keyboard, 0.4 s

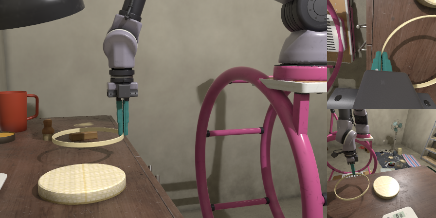R -114 199 930, 0 100 0, -96 0 -26, 2. Camera 275, 0 15 99, 100 0 0

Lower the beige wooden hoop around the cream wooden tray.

> s3 x2
